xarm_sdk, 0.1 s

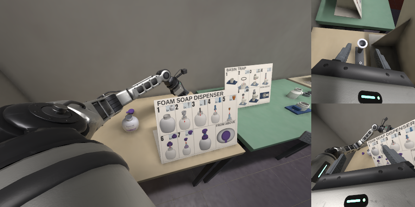R 323 -73 378, 12 99 -7, 90 -14 -40, 110. L 608 258 166, 56 -53 -64, -69 -72 0, 68. Base. Head 43 40. Camera 102 58 527, 56 53 -64, 68 -73 0
right.set_servo_cartesian([323.2, -72.7, 378.2, -99.8, -65.8, 2.0])
right.set_gripper_position(850)
left.set_servo_cartesian([607.9, 258.4, 166.5, -179.6, -50.3, -44.1])
left.set_gripper_position(523)
base.move(0.0, 0.0, 0.0)
head.move(43.0, 39.5)

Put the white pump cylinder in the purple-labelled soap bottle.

right.set_servo_cartesian([323.2, -72.7, 378.3, -99.8, -65.8, 2.0])
left.set_servo_cartesian([612.7, 254.7, 160.5, -179.6, -50.4, -44.1])
